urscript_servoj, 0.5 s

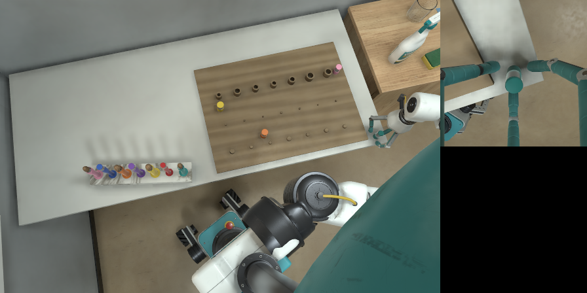R joints 96 140 -113 91 -94 70 -61, 2 -699 19, 0 0 -100, -97 -24 0, 44, tips 0 -28 199, 24 14 199, -25 14 199. Torso joints 383. Base. Camera 91 1 1212, 20 -16 -97, -62 -79 0
servoj([1.6725, 2.4445, -1.9726, 1.5929, -1.6471, 1.2202, -1.0686])
rq_move(191)
set_thumb([0.000, -0.028, 0.199])
set_index([0.024, 0.014, 0.199])
set_middle([-0.025, 0.014, 0.199])
set_torso([0.383])
set_base([0.000, 0.000, 0.0000])

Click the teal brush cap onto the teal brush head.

servoj([1.6480, 2.4328, -1.9868, 1.5881, -1.6266, 1.1888, -1.0678])
rq_move(192)
set_thumb([0.000, -0.029, 0.199])
set_base([0.000, 0.000, 0.0002])
